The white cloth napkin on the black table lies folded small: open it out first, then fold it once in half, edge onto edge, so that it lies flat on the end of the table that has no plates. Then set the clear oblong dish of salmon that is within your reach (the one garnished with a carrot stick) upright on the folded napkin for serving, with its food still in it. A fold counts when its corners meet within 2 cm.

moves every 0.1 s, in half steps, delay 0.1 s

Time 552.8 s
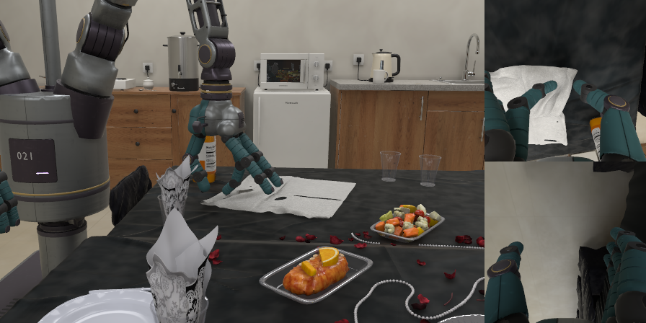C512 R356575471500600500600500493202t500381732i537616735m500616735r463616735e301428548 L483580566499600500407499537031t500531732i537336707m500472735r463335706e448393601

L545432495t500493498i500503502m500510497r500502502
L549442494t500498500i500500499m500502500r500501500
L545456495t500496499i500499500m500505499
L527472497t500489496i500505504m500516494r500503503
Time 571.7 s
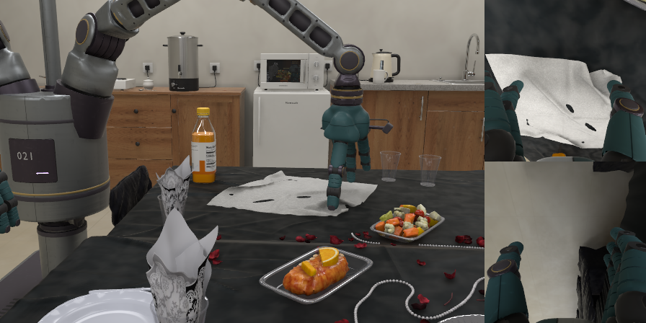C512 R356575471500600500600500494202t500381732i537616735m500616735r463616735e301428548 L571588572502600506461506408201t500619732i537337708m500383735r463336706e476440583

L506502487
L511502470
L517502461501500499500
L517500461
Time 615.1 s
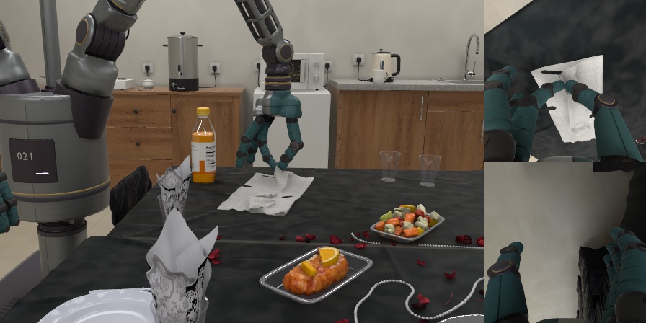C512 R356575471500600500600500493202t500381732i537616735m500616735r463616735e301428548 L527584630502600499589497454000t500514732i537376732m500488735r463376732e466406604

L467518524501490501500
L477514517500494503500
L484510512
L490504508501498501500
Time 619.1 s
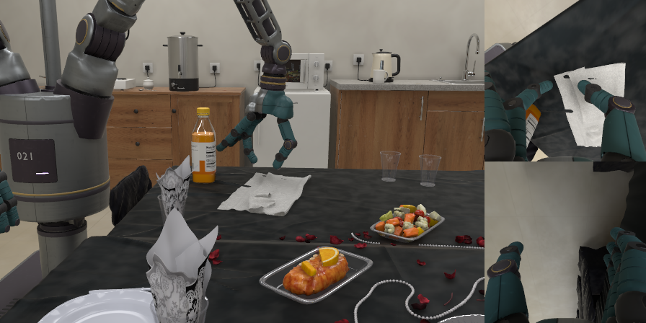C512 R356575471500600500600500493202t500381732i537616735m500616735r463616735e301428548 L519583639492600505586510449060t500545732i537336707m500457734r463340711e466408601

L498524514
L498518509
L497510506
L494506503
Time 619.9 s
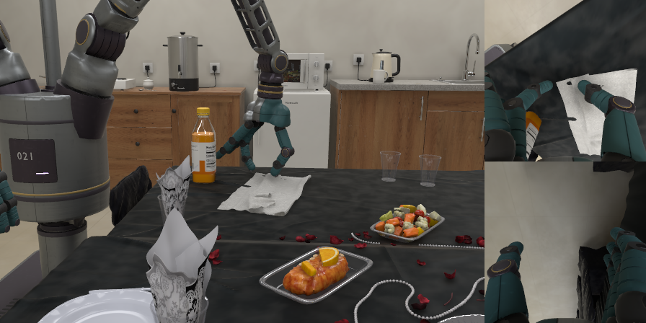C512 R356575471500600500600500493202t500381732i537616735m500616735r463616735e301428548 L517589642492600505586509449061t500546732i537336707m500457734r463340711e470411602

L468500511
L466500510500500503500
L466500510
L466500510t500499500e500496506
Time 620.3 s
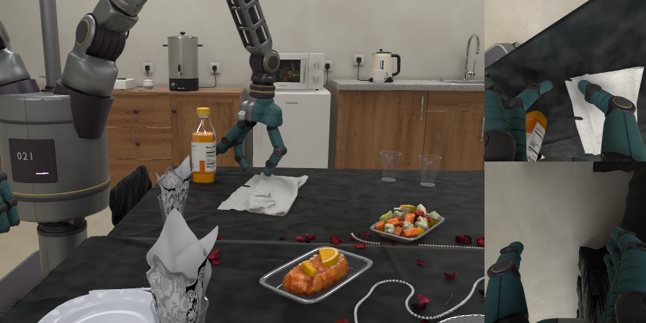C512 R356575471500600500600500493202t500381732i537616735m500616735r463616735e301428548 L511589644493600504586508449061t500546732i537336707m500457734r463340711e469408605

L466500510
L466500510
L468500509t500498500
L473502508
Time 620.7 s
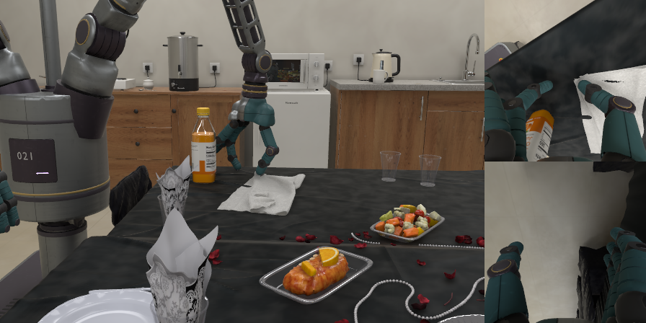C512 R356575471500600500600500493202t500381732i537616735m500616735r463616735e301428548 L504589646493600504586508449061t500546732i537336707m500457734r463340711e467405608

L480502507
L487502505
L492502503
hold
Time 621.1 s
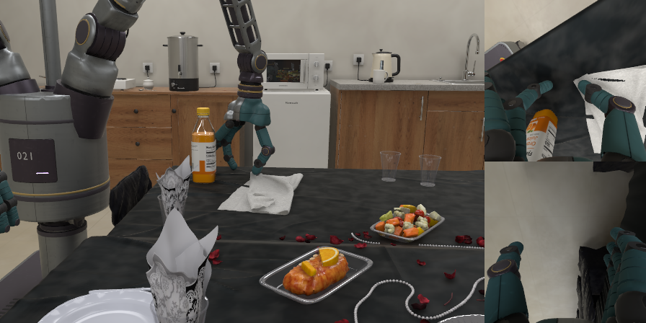C512 R356575471500600500600500493202t500381732i537616735m500616735r463616735e301428548 L502589646493600504586508449061t500546732i537336707m500457734r463340711e467404610

hold
L496492502
L496480502
L501468501
L508462497t500501500
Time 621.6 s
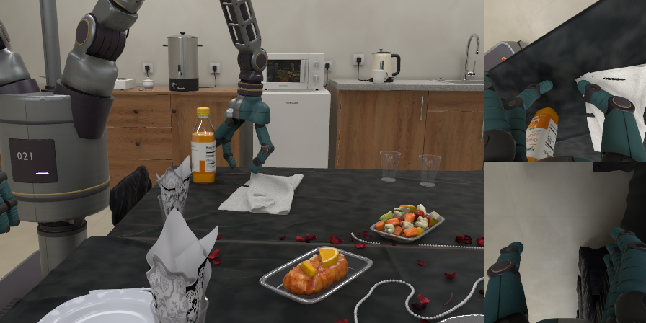C512 R356575471500600500600500493202t500381732i537616735m500616735r463616735e301428548 L501587646492600505586509449059t500545732i537336707m500457734r463340711e466403609

L525472490499494499500t500501500
L542484481498490496500
L554494479497486494500
L555498475497486494500
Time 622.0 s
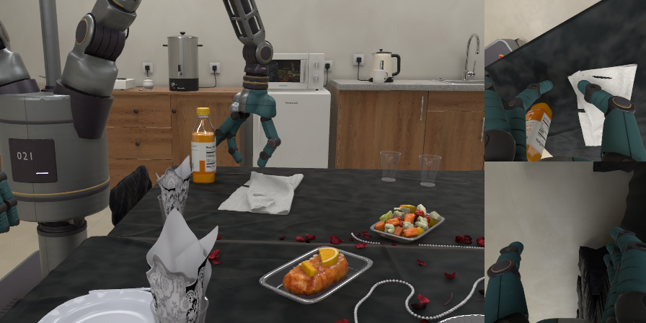C512 R356575471500600500600500493202t500381732i537616735m500616735r463616735e301428548 L508582643494600503588507454060t500545732i537336707m500457734r463340711e463401608

L557500476497488494500
L555498475497488492500
L544496481497490492500
L531496487497494494500
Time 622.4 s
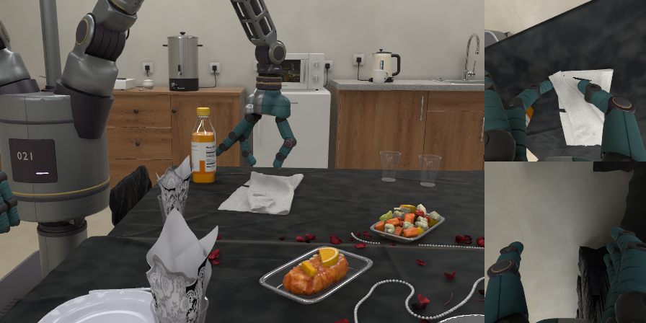C512 R356575471500600500600500493202t500381732i537616735m500616735r463616735e301428548 L520583638497600501593504463060t500545732i537336707m500457734r463341711e465405604

L515496495
hold
L499496501500500497500
hold
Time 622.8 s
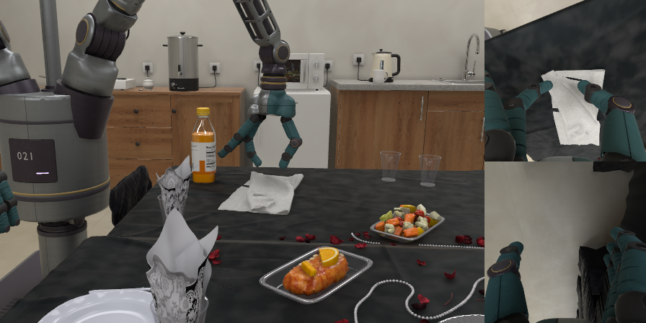C512 R356575471500600500600500493202t500381732i537616735m500616735r463616735e301428548 L523583637498600501593502464060t500545732i537336707m500457734r463341711e466407603

hold
L504518501
L513538501
L510538501
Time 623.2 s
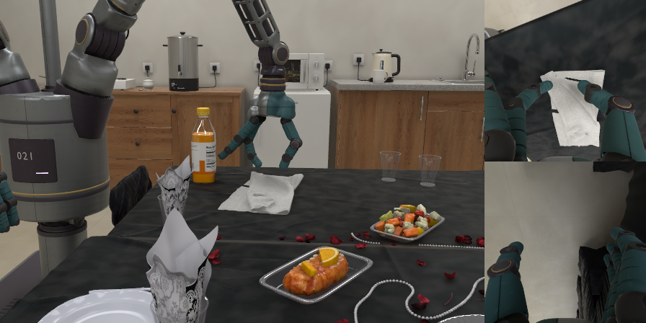C512 R356575471500600500600500493202t500381732i537616735m500616735r463616735e301428548 L524585636499600501593502464060t500545732i537336707m500457734r463341711e467407603

L503520503
L497506503
L499502501
L499502501
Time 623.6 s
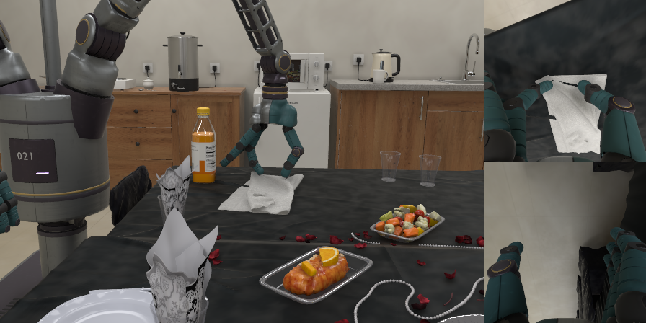C512 R356575471500600500600500493202t500381732i537616735m500616735r463616735e301428548 L525590636499600501593501464060t500545732i537336707m500457734r463341711e471412603

Lt500503500m500498500
L500502500t500504500m500497500
L503502500t500505500m500496500
L504500498t500508501m500494501
L504500498t500508501
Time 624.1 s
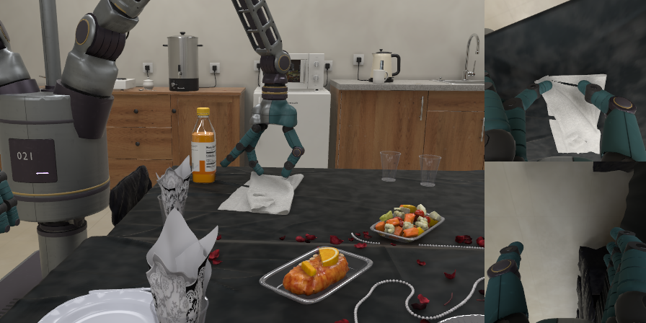C512 R356575471500600500600500493202t500381732i537616735m500616735r463616735e301428548 L525590636499600501593501464062t500546731i537336707m500455734r463341711e471412603

L504500498t500511501m500493501
L503502500
L503502500t500512501m500491500
L504500498
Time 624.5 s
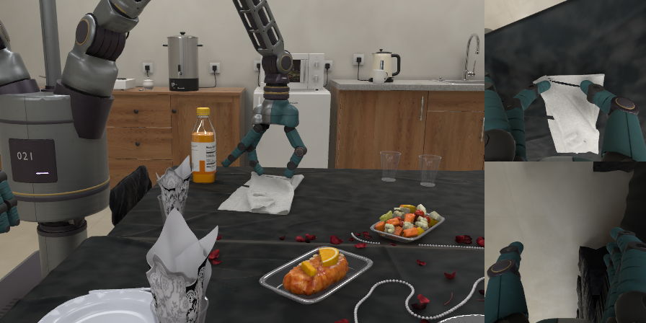C512 R356575471500600500600500493202t500381732i537616735m500616735r463616735e301428548 L526590636499600501593501464072t500552731i537336707m500451734r463341711e471413602

L504502498t500513501m500489500
L506502500
L504500501t500512500m500491500
L506500500t500513500m500491500
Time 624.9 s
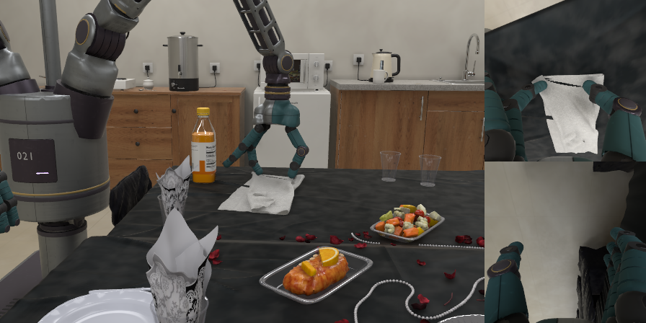C512 R356575471500600500600500493202t500381732i537616735m500616735r463616735e301428548 L528590635499600500593501464090t500560732i537336707m500441734r463341711e471414602

L504500498
L504500498t500510500m500492500
L504500498t500505500m500498500r500495496
L504500498t500499500i500501501m500504500r500494494
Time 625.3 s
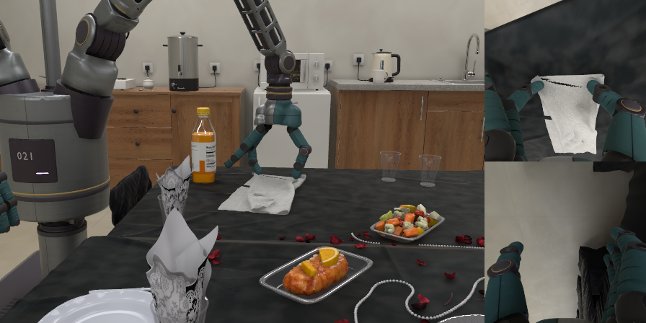C512 R356575471500600500600500493202t500381732i537616735m500616735r463616735e301428548 L529590635499600501593501464108t500570732i537336707m500434734r463340711e472414601

L503500500t500497500r500497497
L503500500t500495500i500503502m500508500r500501501
L504500498t500497500i500502501m500505500r500501501
L504500498t500501500i500499499m500499500r500501500
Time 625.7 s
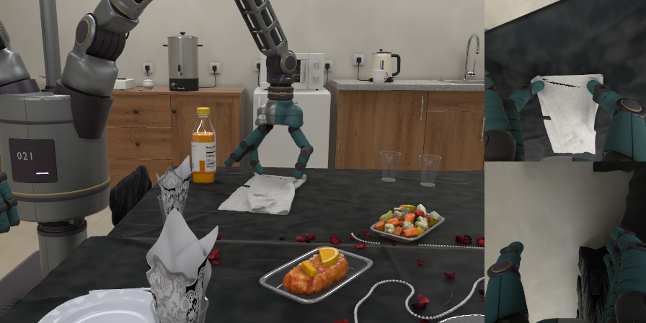C512 R356575471500600500600500493202t500381732i537616735m500616735r463616735e301428548 L530590635499600501593501464100t500567731i537338709m500438734r463337707e472415601

L504500498t500506501i500497497m500492501r500499499
L504500498t500502501m500496501r500494495
L504500498t500508501m500491501r500496496
L503500500t500510500m500490500r500497497
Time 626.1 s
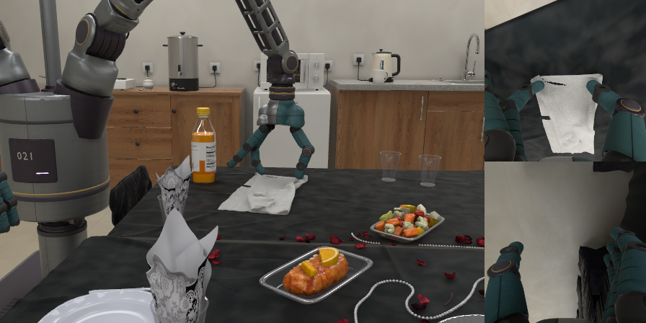C512 R356575471500600500600500493202t500381732i537616735m500616735r463616735e301428548 L531590634499600501593501464104t500567732i537337707m500435734r463339710e472415601

Lt500511500m500489500
Lt500510500m500492500
L500500500t500508500m500494500
Lt500506500m500496500
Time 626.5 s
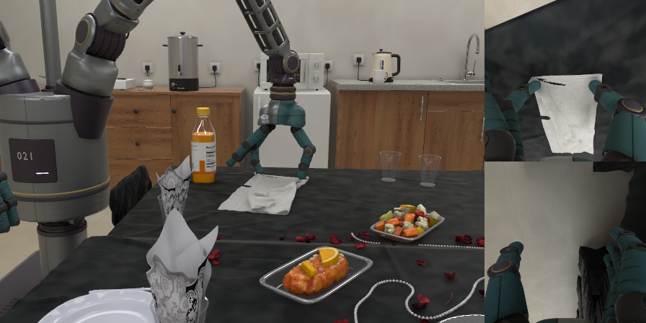C512 R356575471500600500600500493202t500381732i537616735m500616735r463616735e301428548 L532590634499600501593501464121t500576732i537336706m500426734r463336707e472416600

Lt500499500i500501501m500504500r500501501
Lt500492500i500505505m500514500r500508506
L499492501t500484499i500509507m500525498r500510508
L499478501t500481499i500510508m500527498r500510508
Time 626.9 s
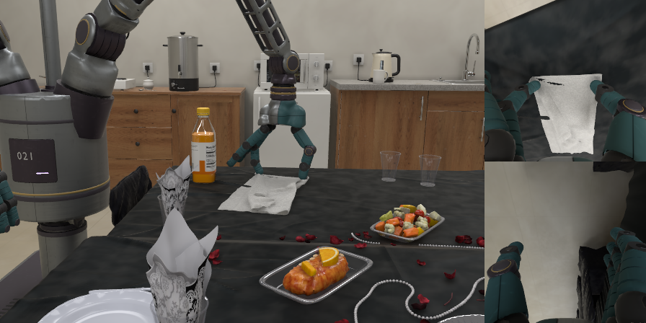C512 R356575471500600500600500493202t500381732i537616735m500616735r463616735e301428548 L532590634499600501593501464118t500575732i537337707m500428734r463338708e472416600

L493466502t500471496i500510508m500537493r500510508
L484460499t500502501i500491493m500491502r500491492
L476464497t500509501m500481503r500488490
L473472494
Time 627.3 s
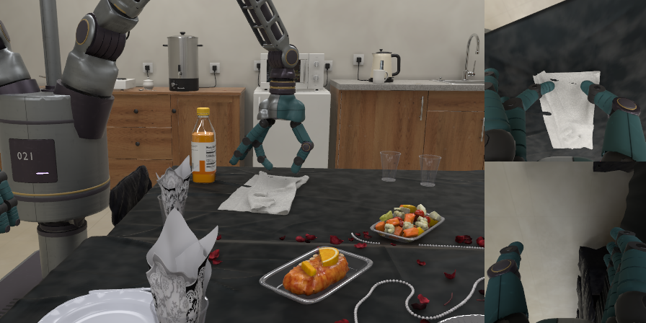C512 R356575471500600500600500493202t500381732i537616735m500616735r463616735e301428548 L531585634499600501593501464062t500552730i537346715m500461731r463348716e469411601

L482484499
L494494500
Lt500501500
L499496501500500500500t500497500m500503500
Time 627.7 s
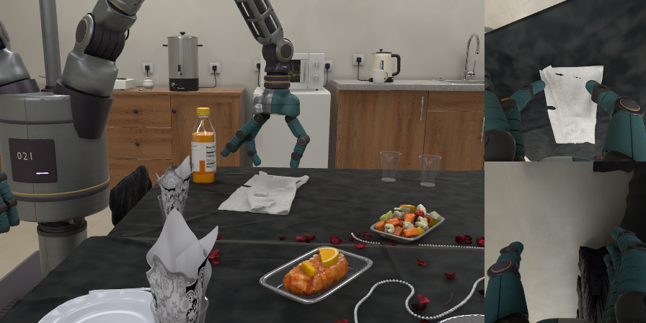C512 R356575471500600500600500493202t500381732i537616735m500616735r463616735e301428548 L527582633499600501593501464099t500565732i537336707m500438735r463336707e465407601

L497496503t500491500m500509500
Lt500488500m500512500
L500500503t500488500m500512500
L501502501499502499500t500488500m500512500
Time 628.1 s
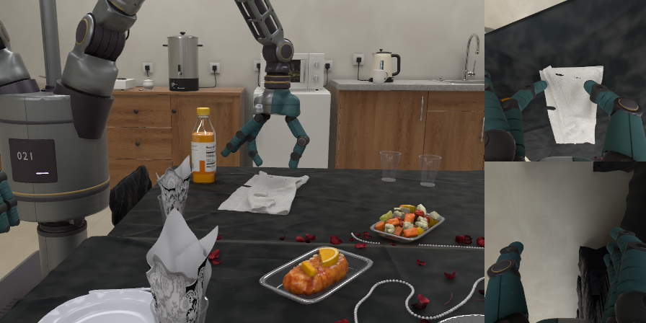C512 R356575471500600500600500493202t500381732i537616735m500616735r463616735e301428548 L527582633499600501593501464085t500559732i537336707m500445735r463336707e466407601

L502502504t500497499i500501500m500504499r500500501
L502500504t500488498i500506505m500518496r500506505
L500500503t500496500i500499500m500503500r500500501
L501500501t500494500i500501501m500509499r500501501
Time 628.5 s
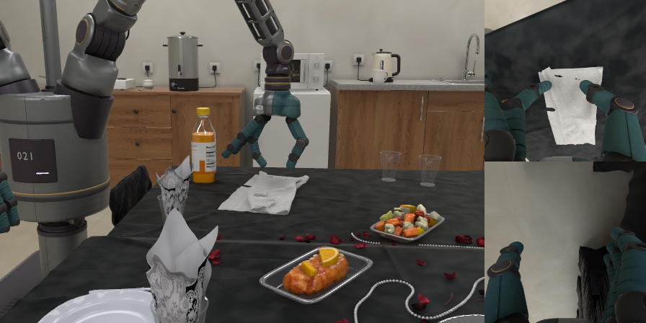C512 R356575471500600500600500493202t500381732i537616735m500616735r463616735e301428548 L528583633500600500593500463064t500549731i537338708m500457733r463337708e466408602

L500502503500502500500t500485497i500508506m500519495r500507506
L502502504t500501501i500498498m500496501r500498498
L502502504
L502500504499500499500r500494495
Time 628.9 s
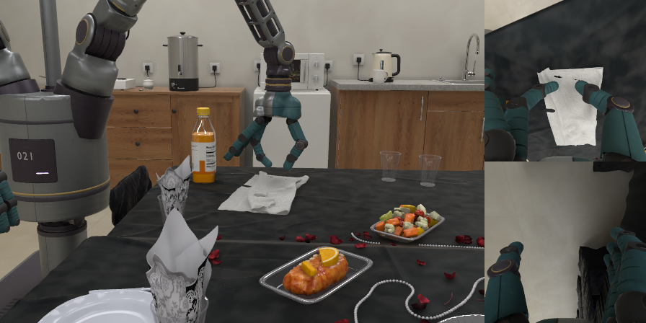C512 R356575471500600500600500493202t500381732i537616735m500616735r463616735e301428548 L528584634500600500593501463044t500540731i537340710m500467732r463340710e468409602

hold
L500498503t500501500
L500498500
hold
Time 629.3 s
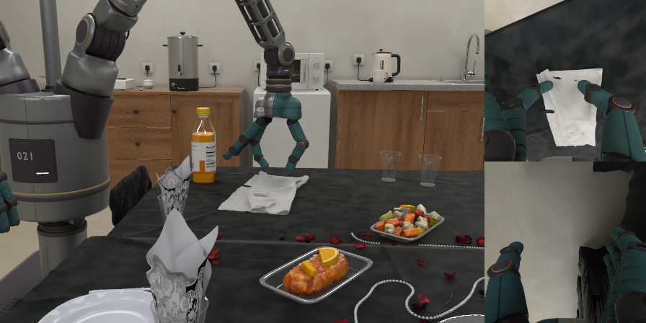C512 R356575471500600500600500493202t500381732i537616735m500616735r463616735e301428548 L529584634500600500593500463059t500545732i537336706m500458734r463335706e468409602

hold
hold
L499510501
L499524501
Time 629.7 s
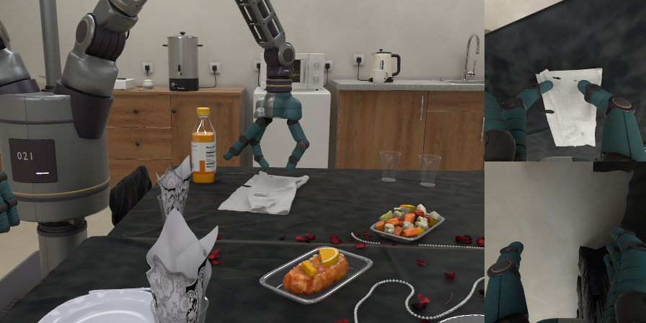C512 R356575471500600500600500493202t500381732i537616735m500616735r463616735e301428548 L529585634500600500593500463059t500545732i537336706m500458734r463336707e468409602

L499526501
L499516501
L499508501
L497506503
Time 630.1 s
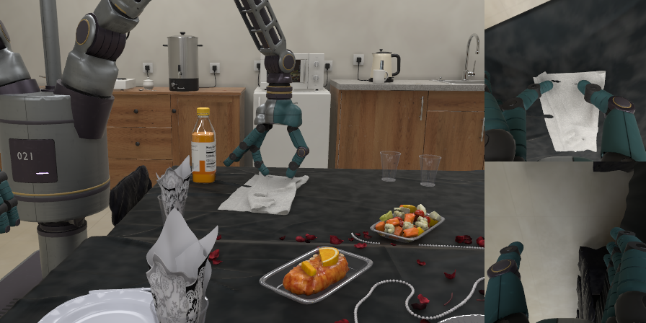C512 R356575471500600500600500493202t500381732i537616735m500616735r463616735e301428548 L529590634500600500593500463059t500545732i537336706m500458734r463336707e471413602

hold
Lt500503500m500496501
L496502504t500504500
L493502505t500505500m500495501
L493502505t500507500m500492501
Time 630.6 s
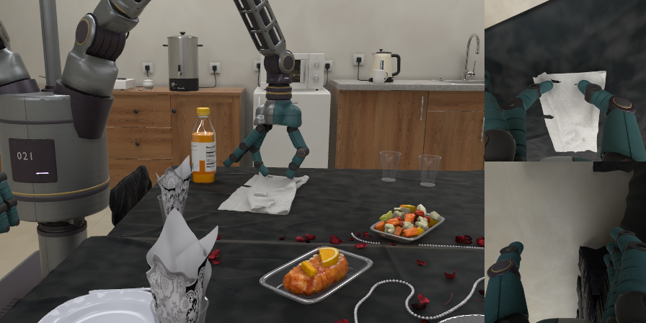C512 R356575471500600500600500493202t500381732i537616735m500616735r463616735e301428548 L529590634500600500593500463060t500546732i537336706m500458734r463336707e471413602

L493502505t500505500m500491501
L490502505t500508500m500487501
L490502505m500488502
L490502505t500509501m500485502
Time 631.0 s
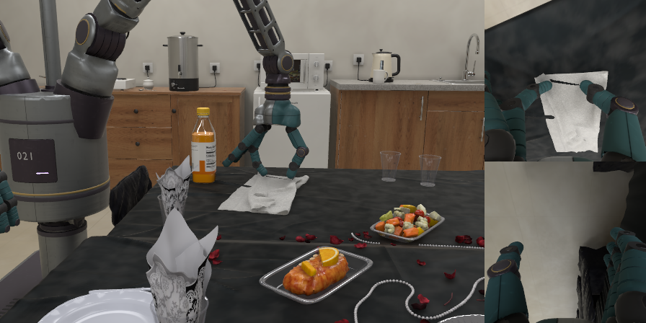C512 R356575471500600500600500493202t500381732i537616735m500616735r463616735e301428548 L528590634500600500593500463069t500552731i537336706m500455733r463336707e471413602

L490502505m500486502
L490502505t500509501m500483502
L490502505m500485501
L490502505t500509500m500483501
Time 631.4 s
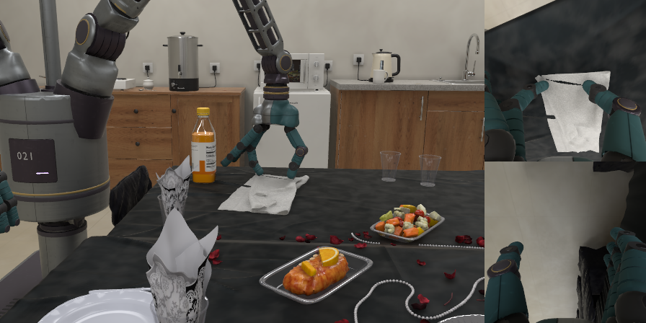C512 R356575471500600500600500493202t500381732i537616735m500616735r463616735e301428548 L527590635500600500593500463084t500559732i537336706m500446734r463336707e471412603

L490502505t500508500m500484501
L490502505t500508500m500485501
L490502505t500508499m500486500
L490502505t500503499m500493500
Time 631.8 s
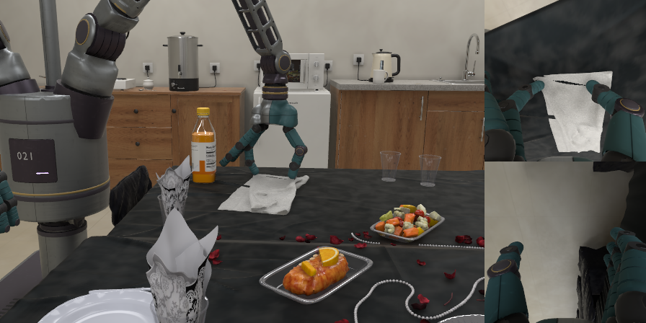C512 R356575471500600500600500493202t500381732i537616735m500616735r463616735e301428548 L525590635499600500593501463105t500568732i537336706m500434734r463336707e470412603

L492502503t500499499i500501501m500500501r500501500
L490502505t500496500m500505500
L490502505t500495500i500503503m500507500r500502501
L492502503t500497500i500502502m500503500r500500501
